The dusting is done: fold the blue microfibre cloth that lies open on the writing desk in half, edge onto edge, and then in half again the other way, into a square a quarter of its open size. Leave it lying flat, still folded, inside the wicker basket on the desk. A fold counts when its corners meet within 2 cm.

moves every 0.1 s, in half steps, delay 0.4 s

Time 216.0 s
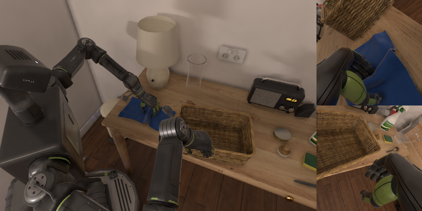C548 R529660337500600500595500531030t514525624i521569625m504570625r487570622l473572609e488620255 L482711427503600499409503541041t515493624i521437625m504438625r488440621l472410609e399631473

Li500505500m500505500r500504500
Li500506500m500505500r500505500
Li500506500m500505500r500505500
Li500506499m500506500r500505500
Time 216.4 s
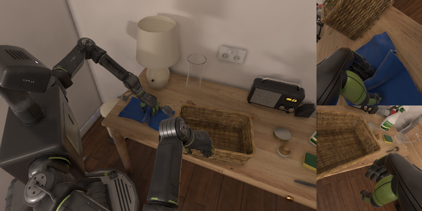C548 R529660337500600500595500531030t514525624i521569625m504570625r487570622l473572609e488620255 L482711427503600499409504541035t515493624i521443626m504444625r488445621l472410609e399631473

Lt501487500i500505498m500502499
Lt502469496i499512495m501506497l501501500
Lt504455489i498518491m501509495l501502501
Lt504457485i497520489m501511494
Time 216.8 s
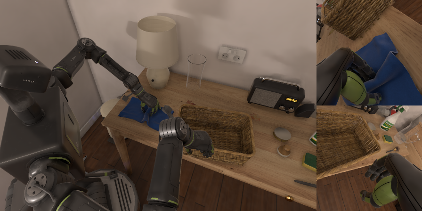C548 R529660337500600500595500531030t514525624i521569625m504570625r487570622l473572609e488620255 L482711427503600499409504541029t515493624i521449626m504450626r488451622l472410609e399631473

Lt504462485m501510495l500502501
hold
Lt504462484l500501500
Lt504460483l500499500
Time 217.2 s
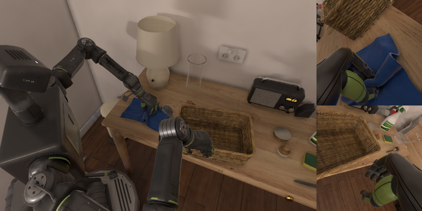C548 R529660337500600500595500531030t514525624i521569625m504570625r487570622l473572609e488620255 L482712427503600499409503541006t515476623i521456623m505455624r488453621l473411609e399631473

hold
L499502498499500498500
L503496497498500495500
L511484495495500489500
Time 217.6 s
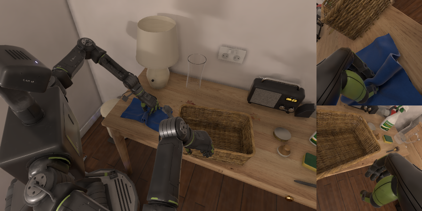C548 R529660337500600500595500531030t514525624i521569625m504570625r487570622l473572609e488620255 L482712427503600499409503541004t515475623i521456624m503456624r488454621l472414610e399631473

L518472492492500482500
L523460488490500476500
L524452485488500473500
L527444486487500471500
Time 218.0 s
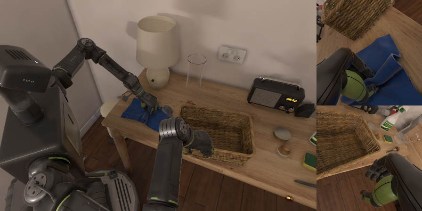C548 R529661337500600500595500531030t514525624i521569625m504570625r487570622l473572609e488620255 L482711426506600498409506541004t515474623i521455624m503455624r488453621l472412610e398632473

L526440489486500469500
L524438490486500469500
L519438489487500471500
L517434490490498476500
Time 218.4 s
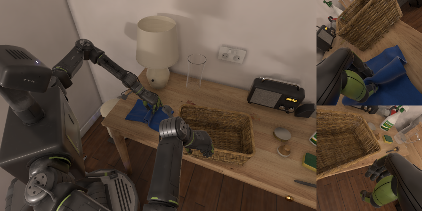C548 R529660337500600500595500531030t514525624i521569625m504570625r487570622l473572609e488620255 L488702423523597490412525540004t515473623i521454624m503455624r488453621l472412610e394634474

L517428490493496484500
L519424489496494491500
L517424490497494493500
L513424490497494493500
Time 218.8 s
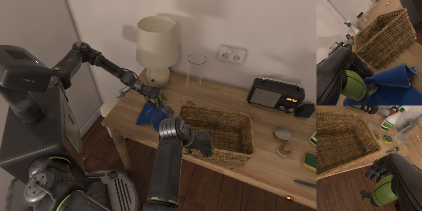C548 R529660337500600500595500531030t514525624i521569625m504570625r487570622l473572609e488620255 L494689421543588481420547537004t515472623i521453624m503454625r488453621l472412610e389639475

L511422491498494495500
L510424493499494494500
L507430495499494494500t505463483
L502444495498496496500e504478498
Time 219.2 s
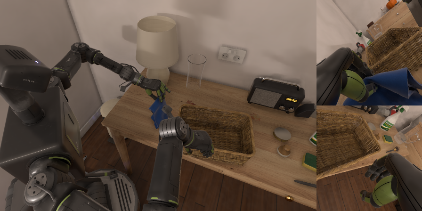C548 R529660337500600500595500531030t514525624i521569625m504570625r487570622l473572609e488620255 L499673419551584480422554531003t515472623i521453625m503454625r488453621l472412610e390637475

L500458496498498496500
L501474497
hold
hold
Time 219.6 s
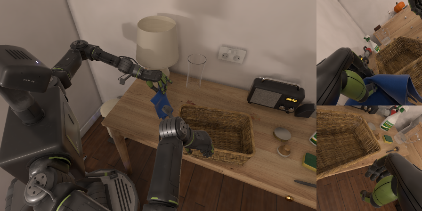C548 R529660337500600500595500531030t514525624i521569625m504570625r487570622l473572609e488620255 L501658418555581481423558527003t515472623i521453625m503454625r488453621l472412610e391632475

hold
hold
hold
hold
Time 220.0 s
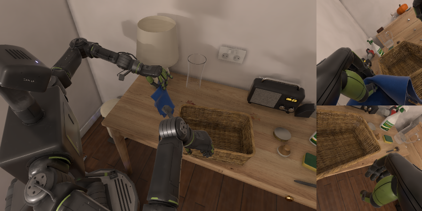C548 R529661337500600500595500531030t514525624i521569625m504570625r487570622l473572609e488620255 L501653417556581481424559527003t515471623i521453625m503454625r488453621l472412610e391631475

hold
hold
hold
hold
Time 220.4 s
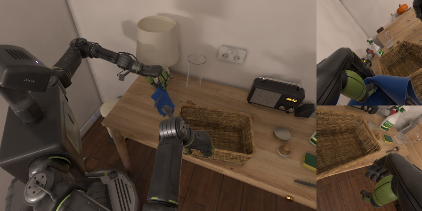C548 R529660337500600500595500531030t514525624i521569625m504570625r487570622l473572609e488620255 L501654417556581481424559527003t515471623i521453625m503454625r488453621l472412610e391631475

hold
hold
hold
hold
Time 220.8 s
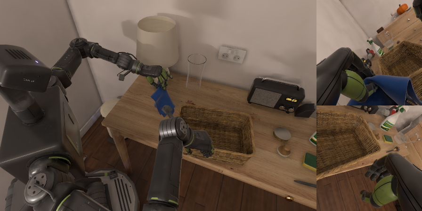C548 R529660337500600500595500531030t514525624i521569625m504570625r487570622l473572609e488620255 L501654417556581481424559527003t515471623i521453625m503454625r488453621l472412610e391631475

hold
L494490492500498500500
L487480481501498502500
L484468468502498504500
L483458457502498505500
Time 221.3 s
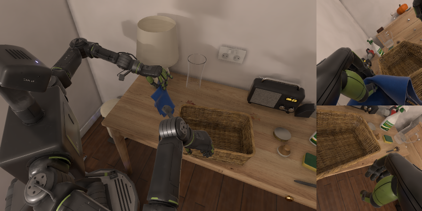C548 R529660337500600500595500531030t514525624i521569625m504570625r487570622l473572609e488620255 L501654417556581481424559527003t515471623i521453625m503454625r488453621l472412610e391631475

L488448448502496505500
L494444441501496508500
L503444437502496510500e560452478
L515446439504496509500e568446470
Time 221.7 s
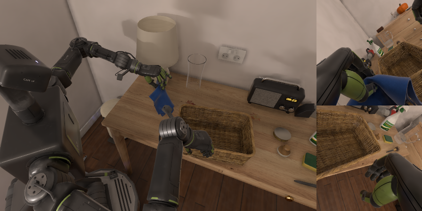C548 R529660338500600500595500531030t514525624i521569625m504570625r487570622l473572609e488620255 L499649413554582482422557526003t515471623i521453625m503454625r488453621l472412610e394629474

L534454448504496509500e573452463
L552462460501494508500e574460459
L566472471501494508500
L574478478502494505500
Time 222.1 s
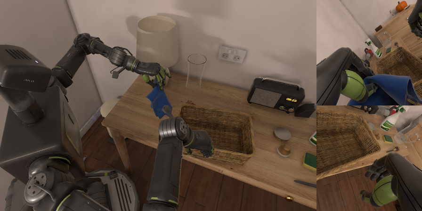C548 R529661337500600500595500531030t514525624i521569625m504570625r487570622l473572609e488620255 L499638401550586485418552525003t515472623i521453625m503454625r488453621l472412610e406620470

L577486481502496505500
L577492481501496508500
L577498481501498508500
L577504481502500505500e555494447
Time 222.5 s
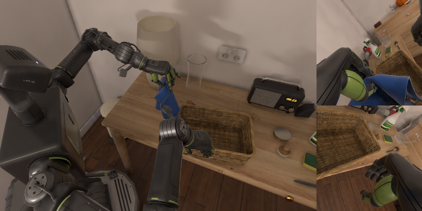C548 R529661337500600500595500531030t514525624i521569625m504570625r487570622l473572609e488620255 L511631392544589489414546522003t515472623i521453625m503454625r488453621l472412610e421613461

L575510482502500505500e554496444
L575514482501500508500
L572522484501500508500
L568532485502498505500
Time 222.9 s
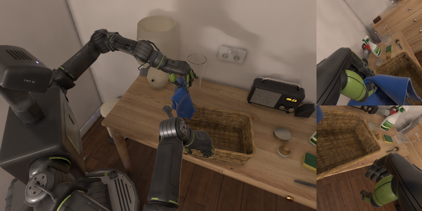C548 R529660337500600500595500531030t514525624i521569625m504570625r487570622l473572609e488620255 L530631388538592491411539521003t515472623i521453624m503454625r488453621l472412610e434610450

L556542488502498504500
L542550492
L530548498500500500500
L522542499
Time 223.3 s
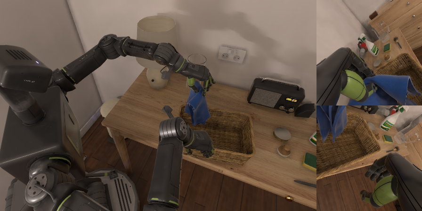C548 R529661337500600500595500531030t514525624i521569625m504570625r487570622l473572609e488620255 L544635384533594492408534522003t515472623i521453624m503454625r488453621l472412610e446613436

L513530499500500500500
L506520499
L503508501
hold
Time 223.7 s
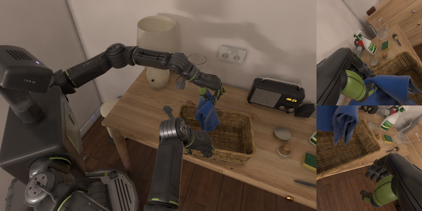C548 R529661337500600500595500531030t514525624i521569625m504570625r487570622l473572609e488620255 L553645382531595493408532522003t515472623i521453624m503454625r488453621l472412610e451619430

hold
hold
L496496500501500502500
hold
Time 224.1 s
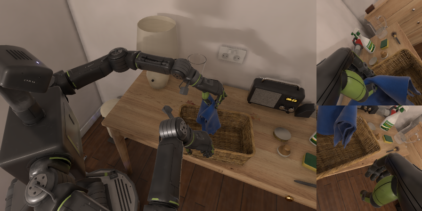C548 R529661337500600500595500531030t514525624i521569625m504570625r487570622l473572609e488620255 L555649382531595493408532522003t515472623i521453624m503454625r488453621l472412610e452621429

hold
L496498502
hold
hold
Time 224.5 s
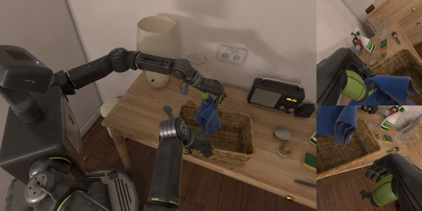C548 R529661337500600500595500531030t514525624i521569625m504570625r487570622l473572609e488620255 L555649382530595493407531522003t515472623i521453624m503454625r488453621l472412610e452620429

hold
hold
hold
hold
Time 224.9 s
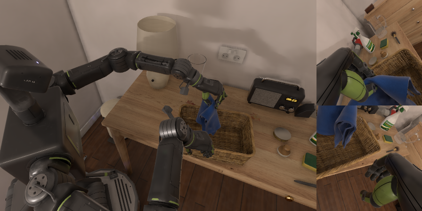C548 R529661337500600500595500531030t514525624i521569625m504570625r487570622l473572609e488620255 L555649382530595493407531522003t515472623i521453624m503454625r488453621l472412610e452620429

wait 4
L508502499499500494500
L523510497498500486500e507512490
L535520495495498478500e507524490
L543526494492498473500e510536487
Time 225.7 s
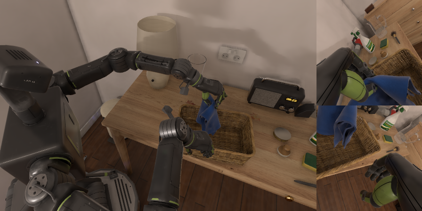C548 R529661337500600500595500531030t514525624i521569625m504570625r487570622l473572609e488620255 L555649382530595493407531522003t515472623i521453624m503454625r488453621l472412610e452621429

L545532493493500470500
L544534491494500472500
L540538491494500476500
L538542492496500480500
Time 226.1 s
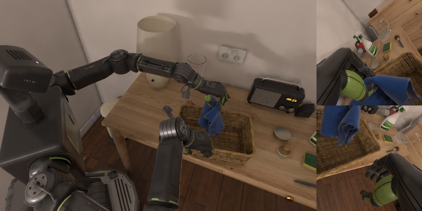C548 R529660337500600500595500531030t514525624i521569625m504570625r487570622l473572609e488620255 L562652381541591491412542521003t515472623i521453624m503454625r488453621l472412610e453625427

L534540494497500484500
L528538494496498486500
L521534497497498488500
L514530498498500490500
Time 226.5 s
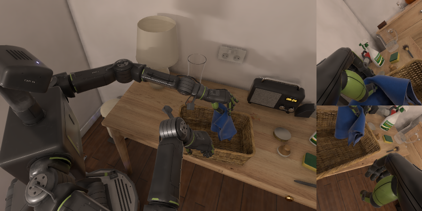C548 R529661337500600500595500531030t514525624i521569625m504570625r487570622l473572609e488620255 L574662378558580486422560519003t515471623i521453625m503454625r488453621l472412610e456636420

L510520498499500492500
L506510499
L500504500
L496496502499500498500
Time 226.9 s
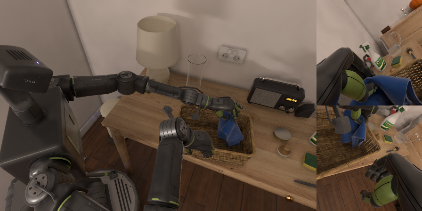C548 R529661337500600500595500531030t514525624i521569625m504570625r487570622l473572609e488620255 L579669377564575485427566517003t515471623i521452625m503454625r488453621l472412610e458643411

hold
hold
hold
hold
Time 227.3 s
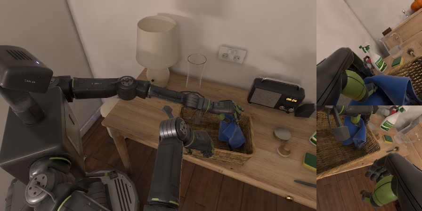C548 R529661337500600500595500531030t514525624i521569625m504570625r487570622l473572609e488620255 L581671376566574485429568517003t515471623i521452625m503454625r488453621l472412610e459642406

hold
hold
hold
hold
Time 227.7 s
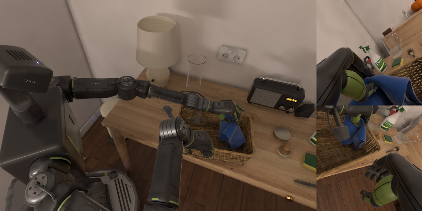C548 R529661337500600500595500531030t514525624i521569625m504570625r487570622l473572609e488620255 L581671376566573484429568517003t515471623i521452625m503454625r488453621l472412610e459642406

L494486501
L492474501
L490468502501500502500
L489472500
L491480500
L492492501
L487500501501500502500
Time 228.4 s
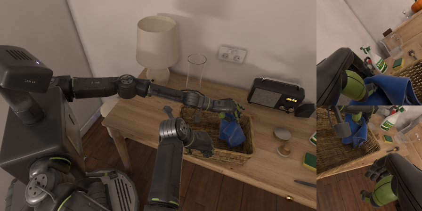C548 R529661337500600500595500531030t514525624i521569625m504570625r487570622l473572609e488620255 L581668377566574485428568517003t515471623i521452625m503454625r488453621l472412610e459641409

L482504504500500504500
L474504505501500506500
L465508509501500508500
L458510510503500512500
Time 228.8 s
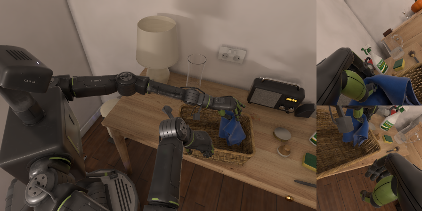C548 R529661337500600500595500531030t514525624i521569625m504570625r487570622l473572609e488620255 L580666377565575485427567518003t515471623i521452625m503454625r488453621l472412610e458640411

L454512509504500514500
L453514508503500516500
L454518509504500518500
L456518509504500518500
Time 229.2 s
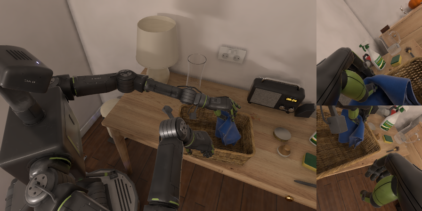C548 R529661337500600500595500531030t514525624i521569625m504570625r487570622l473572609e488620255 L574668378560579486423562518003t515471623i521453625m503454625r488453621l472412610e456642420

L457520510504500518500
L458522510504502520500
L460524509504502520500
L466522506504500518500
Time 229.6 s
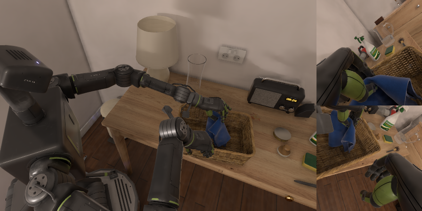C548 R529661337500600500595500531030t514525624i521569625m504570625r487570622l473572609e488620255 L564672380550586489416551519003t515471623i521453625m503454625r488453621l472412610e452641429

L470522507505500515500
L478516505503500512500
L485510505501500508500
hold
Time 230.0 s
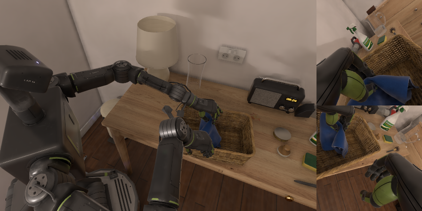C548 R529661337500600500595500531030t514525624i521569625m504570625r487570622l473572609e488620255 L556678382538592491410539521003t515471623i521453625m503454625r488453621l472412610e450639433

hold
hold
L496498500501500502500
hold
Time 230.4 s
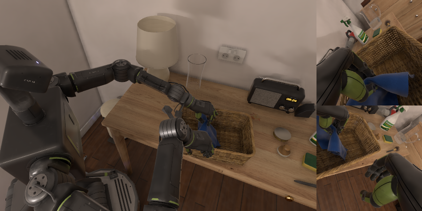C548 R529661337500600500595500531030t514525624i521569625m504570625r487570622l473572609e488620255 L553681383532594493408533522003t515472623i521453624m503454625r488453621l472412610e450639434

hold
hold
L498496501
L498488501501500502500
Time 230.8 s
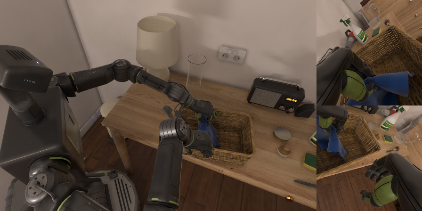C548 R529661337500600500595500531030t514525624i521569625m504570625r487570622l473572609e488620255 L552681383532595493408532522003t515472623i521453624m503454625r488453621l472412610e450639434

L496478502500500504500
L496462502501500508500
L494450501503500512500
L489442500505500515500e506456484
L486444504504500520500e506452480
L481448506506500524500
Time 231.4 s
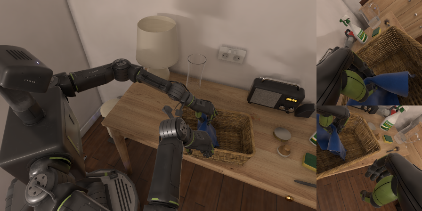C548 R529661337500600500595500531030t514525624i521569625m504570625r487570622l473572609e488620255 L552679383529595493407530522003t515472623i521453624m503454625r488453621l472412610e451636433

L476458504505500526500
L472462506505500526500
L468468507506500528500
L468474507508500527500
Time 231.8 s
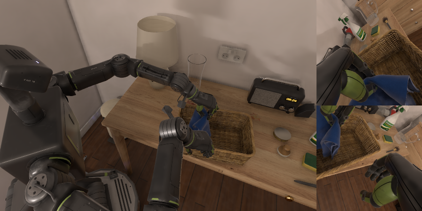C548 R529661337500600500595500531030t514525624i521569625m504570625r487570622l473572609e488620255 L550667384517598496404518523003t515472623i521453624m503454625r488453621l472412610e452627430

L469480505508500527500
L472486506508500527500
L475490507505500526500
L478492505505500522500
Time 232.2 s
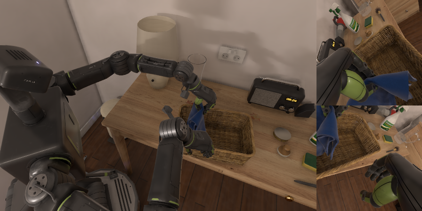C548 R529661337500600500595500531030t514525624i521569625m504570625r487570622l473572609e488620255 L544660385497600501403497523003t515472623i521454624m503454624r488453621l472412610e453621424

L480494504505500517500
L485496505503500512500
L489498505501500508500
hold
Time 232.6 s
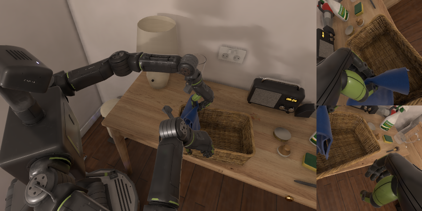C548 R529661337500600500595500531030t514525624i521569625m504570625r487570622l473572609e488620255 L538658386478597505405478522003t515472623i521454624m503455624r488453621l472412610e455618417

L496496500
hold
hold
hold
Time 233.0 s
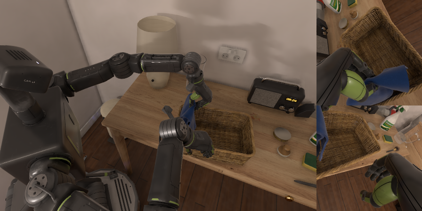C548 R529661337500600500595500531030t514525624i521569625m504570625r487570622l473572609e488620255 L535658387470595507407469522003t515472623i521454624m503455624r488453621l472412610e456618413

hold
L495498502
L493498505
hold
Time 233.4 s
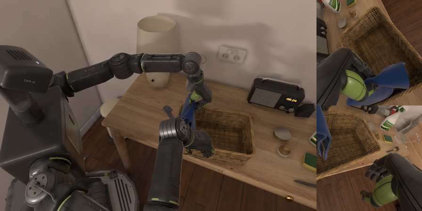C548 R529661337500600500595500531030t514525624i521569625m504570625r487570622l473572609e488620255 L535657387470595507407469521003t515472623i521454624m503455624r488453621l472412610e456618413

hold
hold
hold
hold
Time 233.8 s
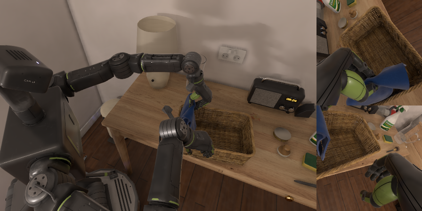C548 R529661337500600500595500531030t514525624i521569625m504570625r487570622l473572609e488620255 L535658388470595507407470521003t515472623i521454624m503455624r488453621l472412610e456618414

hold
hold
hold
hold
hold
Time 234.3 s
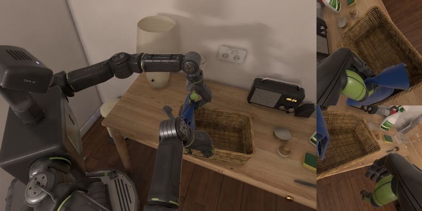C548 R529661337500600500595500531030t514525624i521569625m504570625r487570622l473572609e488620255 L535658387470595507407469521003t515472623i521454624m503455624r488453621l472412610e456618414

hold
hold
hold
hold
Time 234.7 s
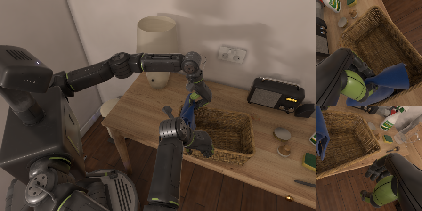C548 R529661337500600500595500531030t514525624i521569625m504570625r487570622l473572609e488620255 L535658387470595507407469521003t515472623i521454624m503455624r488453621l472412610e456618414

hold
L495484502499500498500
L492466501498500495500
L488442503498500490500
L483426505498502486500
L473416508495506483500e471458548
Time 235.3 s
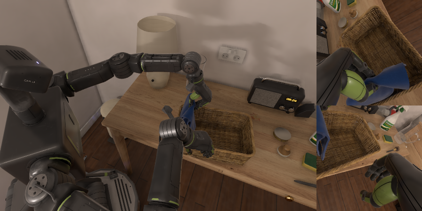C548 R529661337500600500595500531030t514525624i521569625m504570625r487570622l473572609e488620255 L535657387470595507407470521003t515472623i521454624m503455624r488453621l472412610e456617415

L459414511494510481500e462460563
L440424518495514483500
L426442520494520485500
L424462520494528487500
